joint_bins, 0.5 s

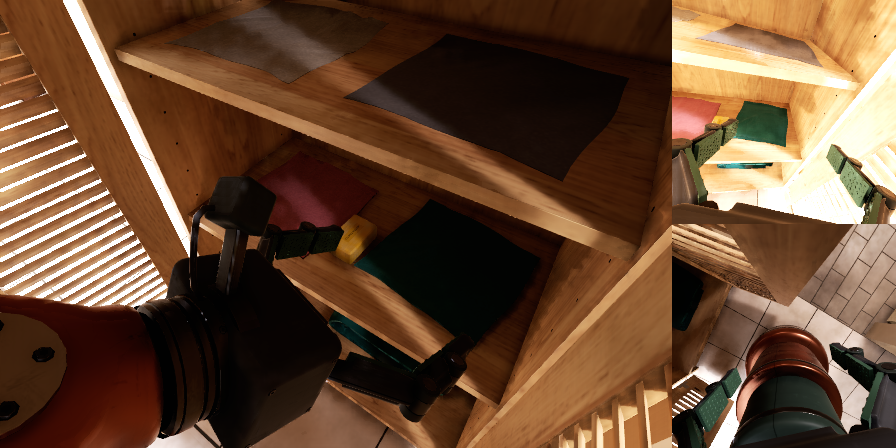R joints 13 24 -73 107 17 -86 77, 267 -54 199, 0 0 -100, 0 -100 0, 138. L joints -16 12 -39 89 -68 -60 -82, 420 246 272, 75 44 -50, 51 -86 0, 138. Torso joints 478. Camera 346 69 550, 10 68 -73, 99 -17 -2

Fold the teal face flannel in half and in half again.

115 121 142 125 116 125 112 255 129 128 129 125 124 130 133 255 92
